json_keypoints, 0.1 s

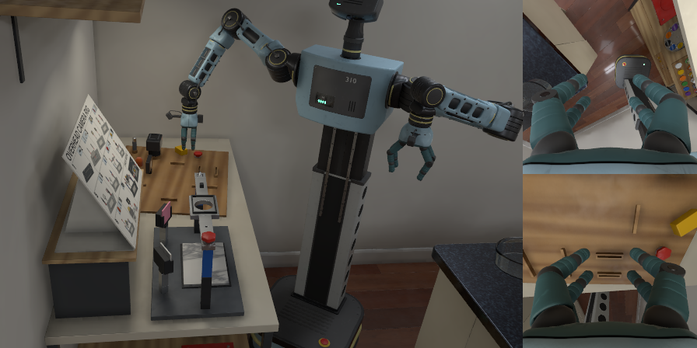R 114 -583 140, 0 1 -100, -86 -52 -1, 53, tips 18 -34 131, 19 34 131, -19 34 131, -19 -34 131. L 361 300 400, 0 0 -100, 0 -100 0, 60, tips 19 38 131, 19 -38 131, -19 -37 131, -19 38 131. Base. Camera 1647 449 978, -81 -37 -46, -45 89 9
{"right": {"points": [113.4, -583.2, 260.1, 144.8, -563.7, 140.3, 82.7, -601.4, 139.9], "thumb": [18.2, -34.3, 131.5], "index": [18.6, 34.5, 131.1], "middle": [-18.6, 33.9, 130.8], "ring": [-18.6, -33.8, 131.3]}, "left": {"points": [361.1, 299.9, 520.0, 361.0, 259.5, 400.1, 361.0, 339.7, 399.9], "thumb": [18.6, 38.4, 130.8], "index": [18.6, -38.0, 131.0], "middle": [-18.6, -37.4, 131.2], "ring": [-18.6, 37.6, 131.0]}, "base": [0.0, 0.0, 0.000]}

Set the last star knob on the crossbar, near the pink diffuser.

{"right": {"points": [68.4, -593.1, 237.7, 99.1, -572.9, 117.9, 38.3, -611.9, 117.5], "thumb": [18.4, -34.5, 131.4], "index": [18.6, 34.2, 131.1], "middle": [-18.6, 34.1, 130.8], "ring": [-18.6, -33.8, 131.2]}, "left": {"points": [361.1, 299.9, 520.0, 361.1, 259.5, 400.1, 361.1, 339.8, 399.9], "thumb": [18.6, 38.7, 130.8], "index": [18.6, -37.3, 130.5], "middle": [-18.6, -37.7, 131.2], "ring": [-18.6, 38.0, 131.0]}, "base": [0.2, 0.1, 0.000]}
